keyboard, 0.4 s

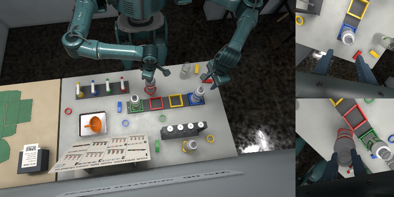R 1 798 403, 0 100 1, -31 0 -95, 27. L 286 748 353, 0 100 0, -28 0 96, 50. Base. Camera 1021, -1 94 34, 100 1 0

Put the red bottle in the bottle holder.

R> d12 r2 s20 e15 x7
